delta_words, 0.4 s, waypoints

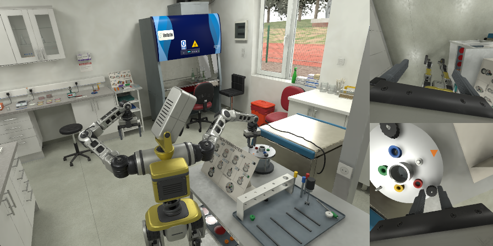R 432 832 1483, 0 100 0, -98 0 -20, 32. L -393 631 1332, 0 100 0, 97 0 24, 110. Base. Camera 1004, -3 39 92, 100 7 0

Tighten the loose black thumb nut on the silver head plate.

R down 1 ccw 54 B500500500
